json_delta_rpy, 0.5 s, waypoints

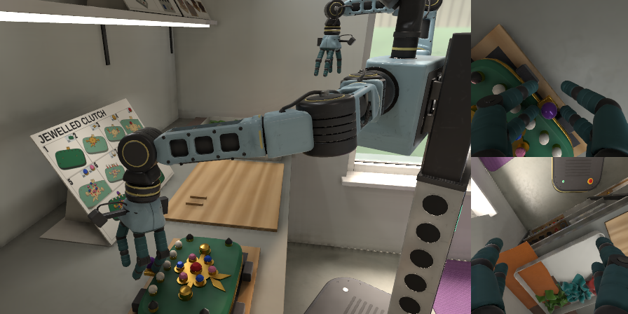R 365 -247 327, 0 0 -100, 0 100 0, 112, tips 19 -66 131, 19 66 131, -19 66 131, -19 -66 131. L 280 722 70, 2 14 -99, 99 -17 -1, 27, tips 19 22 131, 19 -22 131, -19 -22 131, -19 22 131. Base. Camera -167 1001 476, 58 -73 -36, -78 -62 0

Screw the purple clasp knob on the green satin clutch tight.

{"right": {"position": {"x": -0.1, "y": -0.1, "z": 0.1}, "rotation": {"roll": 0.1, "pitch": 0.1, "yaw": 0.0}}, "left": {"position": {"x": 0.1, "y": 0.1, "z": 0.0}, "grip": 0.09, "thumb": {"thumb_x": 0.0, "thumb_y": -6.8, "thumb_z": 0.0}, "index": {"index_x": 0.0, "index_y": 9.4, "index_z": 0.0}, "middle": {"middle_x": 0.0, "middle_y": 2.8, "middle_z": 0.2}, "ring": {"ring_x": 0.0, "ring_y": -7.6, "ring_z": 0.0}}, "base": {"forward": -0.1, "left": 0.1, "turn_left": 0.0}}
